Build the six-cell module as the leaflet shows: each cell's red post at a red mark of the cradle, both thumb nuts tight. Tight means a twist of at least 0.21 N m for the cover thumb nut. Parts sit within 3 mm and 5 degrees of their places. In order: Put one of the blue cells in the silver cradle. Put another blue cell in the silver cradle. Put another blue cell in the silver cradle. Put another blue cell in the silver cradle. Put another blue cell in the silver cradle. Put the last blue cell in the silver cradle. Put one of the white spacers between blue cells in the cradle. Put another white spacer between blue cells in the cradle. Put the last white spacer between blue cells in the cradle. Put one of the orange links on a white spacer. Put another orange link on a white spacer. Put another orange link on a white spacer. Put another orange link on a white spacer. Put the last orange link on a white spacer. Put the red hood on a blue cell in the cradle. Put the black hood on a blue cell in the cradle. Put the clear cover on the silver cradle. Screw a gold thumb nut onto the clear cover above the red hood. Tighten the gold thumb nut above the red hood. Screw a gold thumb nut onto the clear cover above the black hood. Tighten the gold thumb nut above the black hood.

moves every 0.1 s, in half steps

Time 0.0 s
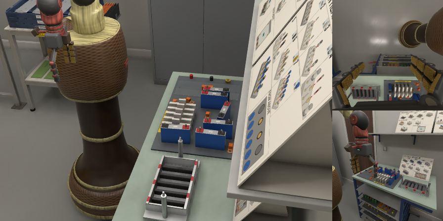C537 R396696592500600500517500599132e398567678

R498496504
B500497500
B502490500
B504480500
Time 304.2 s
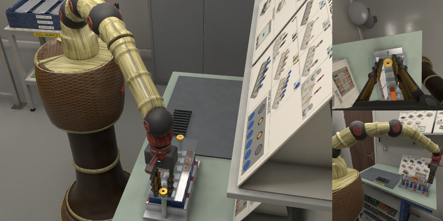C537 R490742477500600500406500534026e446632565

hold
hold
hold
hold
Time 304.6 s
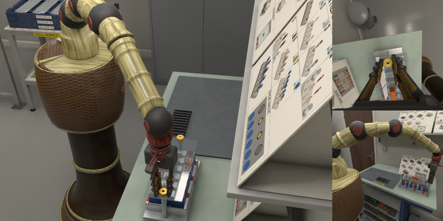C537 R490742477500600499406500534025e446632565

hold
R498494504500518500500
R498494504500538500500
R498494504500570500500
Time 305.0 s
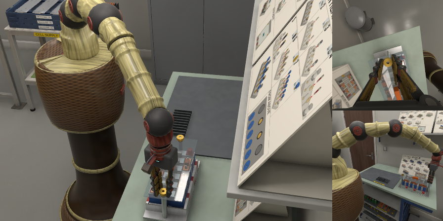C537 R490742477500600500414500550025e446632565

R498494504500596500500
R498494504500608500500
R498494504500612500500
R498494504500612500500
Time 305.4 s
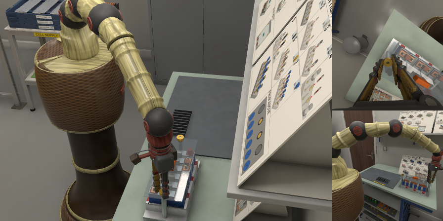C537 R490742477500600500474500596025e446632565

R498494504500612500500
R498494504500612500500
R500494504498612499500
R500494504498612499500
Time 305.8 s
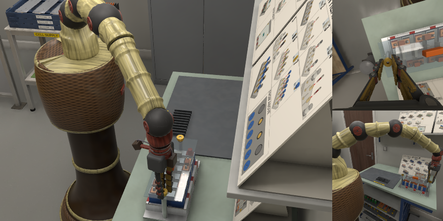C537 R490742477500600500551500586025e446632565

R500494504500612500500
R501494503500614500500
R501494503498614499500
R501494503498612499500
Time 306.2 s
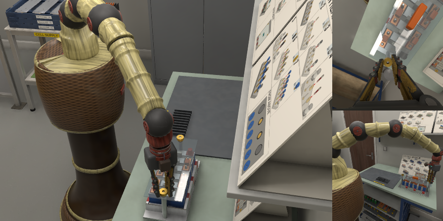C537 R490742477500600500597500523025e446632564

R501494503498612499500
R501494503498612499500
R501494503498612499500
R501494503498612499500
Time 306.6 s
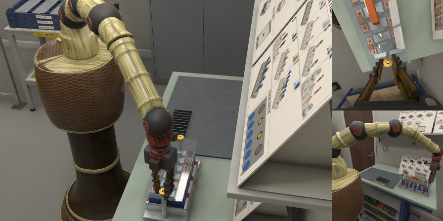C537 R490742477500600500584500446025e446632565

R501494503500612500500
R502494501500612500500
R500492500498614499500
R500492500498614499500
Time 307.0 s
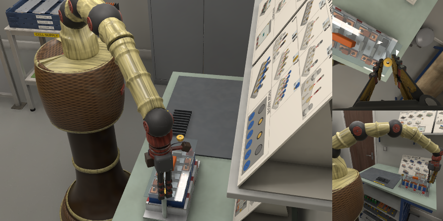C537 R490742477500600500519500402025e446632565

R500492500498612499500
R500492500497612501500
R499492502497608501500
R499492502498590499500
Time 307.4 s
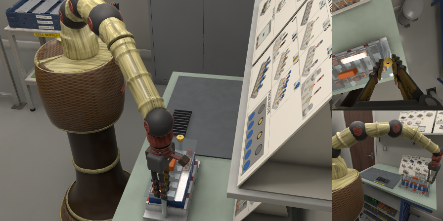C537 R490742477500600500445500416025e446632565

R499492502498566499510
R499492502498536499509
hold
R499492502500502500500
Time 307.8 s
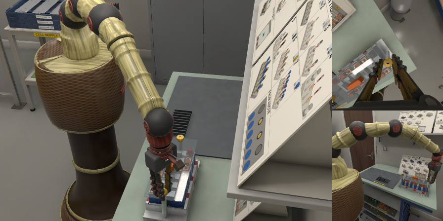C537 R490742477500600500428500431029e446632565

hold
hold
R497498503498496499500
R497498503498482499500
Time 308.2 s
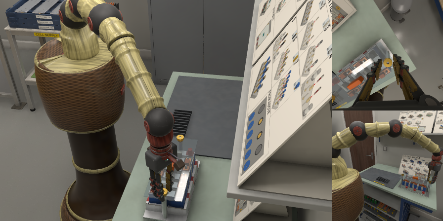C537 R490742477500600500429500430034e446632565

R497498503500464500500
R496498505500432500500
R498496504500406500500
R498494504500392500500
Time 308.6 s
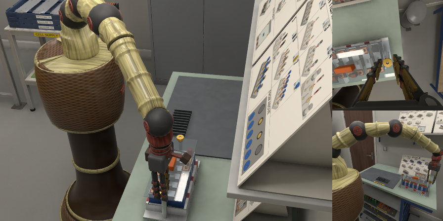C537 R490742477500600500474500403034e446632565

R498496504500388500500
R497496503500388500500
R497496503500388500500
R497496503500388500500
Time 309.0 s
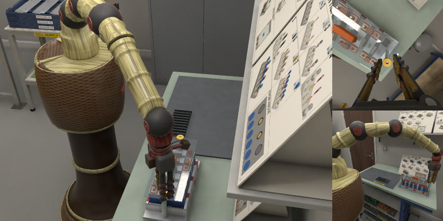C537 R490742477500600499551499414034e446632565

R498496504500388500500
R498496504500388500500
R498494504500388500500
R498494504502388501500
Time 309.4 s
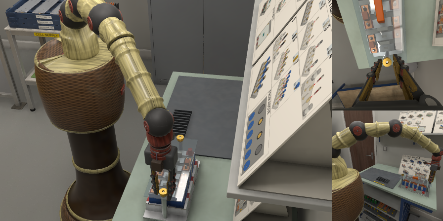C537 R490742477500600499597500477034e446632565

R498496504502388501500
R497498503500388500500
R497496503500388500500
R497494503500388500500
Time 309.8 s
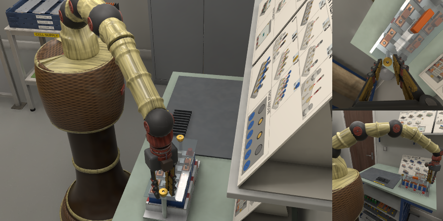C537 R490742477500600500584500554034e446632565

R498494504500388500500
R498496504501388498500
R498496504500388500500
R498496504500388500500
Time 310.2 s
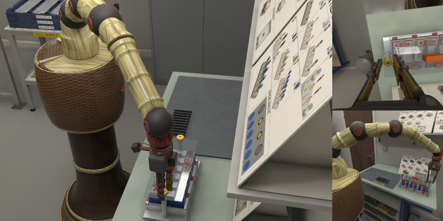C537 R490742477500600500519500598034e446632564

R498494504500388500500
R497496503500388500500
R497496503500388500500
R498496504501388498500
